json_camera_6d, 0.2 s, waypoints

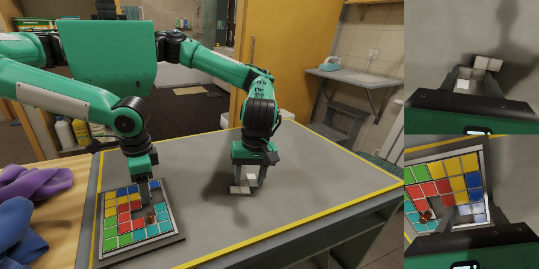R -154 143 536, -1 87 48, -36 -45 81, 68. L 133 133 579, -1 88 48, -100 -2 2, 54. Camera 427, 1 -88 -48
{"right": {"position": [-0.154, 0.143, 0.536], "rotation": [-0.931, 0.171, -0.321, -0.364, -0.453, 0.814], "gripper": 0.068}, "left": {"position": [0.133, 0.133, 0.579], "rotation": [-0.024, 0.477, -0.878, -1.000, -0.016, 0.019], "gripper": 0.054}}

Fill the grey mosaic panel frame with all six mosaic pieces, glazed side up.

{"right": {"position": [-0.153, 0.140, 0.534], "rotation": [-0.931, 0.172, -0.321, -0.364, -0.454, 0.813], "gripper": 0.068}, "left": {"position": [0.132, 0.131, 0.577], "rotation": [-0.024, 0.478, -0.878, -1.000, -0.017, 0.018], "gripper": 0.044}}
